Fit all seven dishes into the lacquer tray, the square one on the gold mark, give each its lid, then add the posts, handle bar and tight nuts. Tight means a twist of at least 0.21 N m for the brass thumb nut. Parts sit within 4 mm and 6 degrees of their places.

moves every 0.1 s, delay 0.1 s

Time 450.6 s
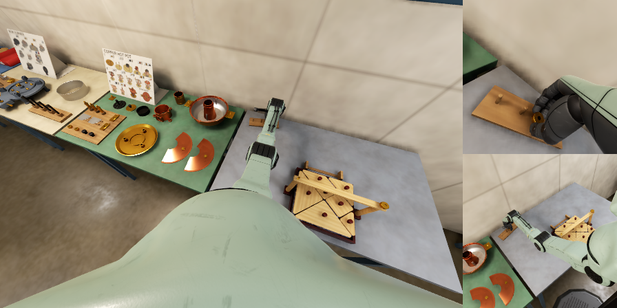C557 R562686434500600500528500596018t520536648i531573649m508573649r487549574e527619324

hold
Rr500501497
hold
Rr500501497
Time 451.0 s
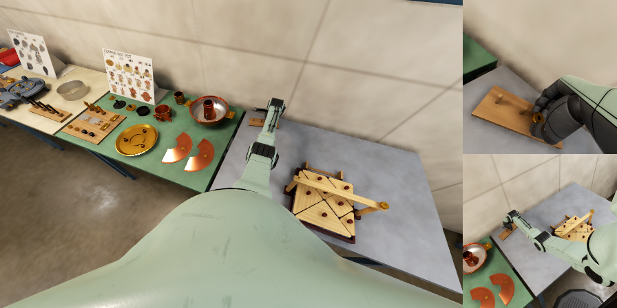C557 R562686434500600500528500596018t520536648i531573650m507573649r486550571e527619324

hold
hold
R500501500r500501499
R500497500e500496499
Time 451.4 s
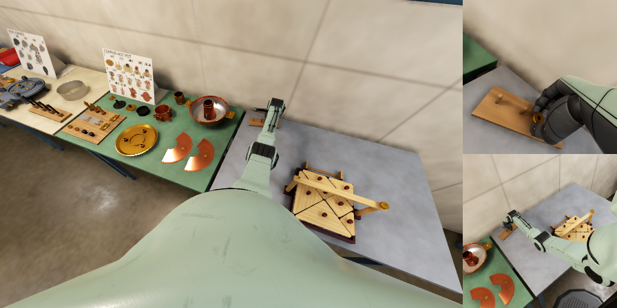C557 R562686434500600500528500596018t520536648i531573650m507573649r486551568e527619324

R500491500e500489500
R500484500e500483500
R499479500e500480500
R499475500e500480500
